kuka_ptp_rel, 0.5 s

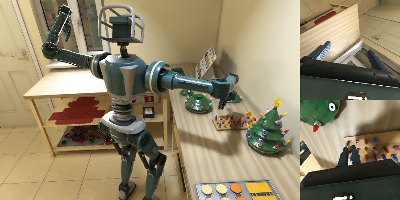R joints 95 88 -107 93 -81 82 -34, 351 -502 105, -10 16 -98, 59 -79 -19, 11. L joints 62 140 -23 101 87 -109 -32, 83 632 538, 5 64 -77, -2 77 64, 110. Torso joints 425. Base. Camera -808 -734 835, 71 49 -51, 54 -84 -5

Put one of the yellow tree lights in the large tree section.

R: PTP_REL {A1 -2.53, A2 -10.35, A3 0.52, A4 -10.00, A5 15.53, A6 -3.18, A7 -5.02}
R: GRIP(8.2)
L: PTP_REL {A1 0.60, A2 -0.05, A3 -0.60, A4 0.70, A5 -0.17, A6 0.14, A7 0.32}
SET_torso({t1 3.6})
